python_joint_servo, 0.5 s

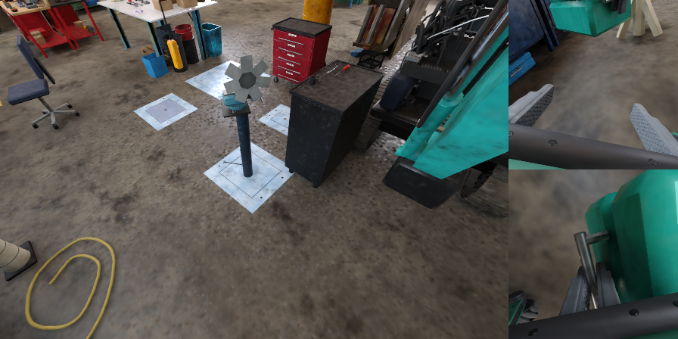R joints 3 58 46 110 90 -43 11, 477 35 277, 29 1 -96, 96 1 29, 11. L joints 103 80 16 124 55 40 -36, 295 295 230, 75 -52 -40, -66 -64 -40, 110. Torso joints 296. Base. Camera 583 -1217 1703, -14 -63 -76, -96 27 -4
right.servo_j([0.057, 1.011, 0.809, 1.924, 1.577, -0.742, 0.184])
right.gripper.move(0.011)
left.servo_j([1.793, 1.390, 0.282, 2.164, 0.956, 0.694, -0.628])
left.gripper.move(0.110)
torso.move(0.296)
base.move(0.000, 0.000, 0.000)

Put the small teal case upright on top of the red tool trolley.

right.servo_j([0.038, 0.985, 0.791, 1.963, 1.493, -0.740, 0.288])
right.gripper.move(0.000)
left.servo_j([1.795, 1.390, 0.282, 2.166, 0.955, 0.694, -0.630])
base.move(-0.003, -0.103, -0.128)
